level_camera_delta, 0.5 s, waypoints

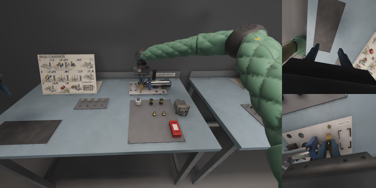R 7 455 732, 0 100 0, -100 0 -5, 17. L -633 323 377, 0 100 0, -6 0 100, 62. Base. Head 0 38. Camera 539, 0 62 79, 100 0 0

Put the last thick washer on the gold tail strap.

R500504501500500500483 L500500500 B500500500
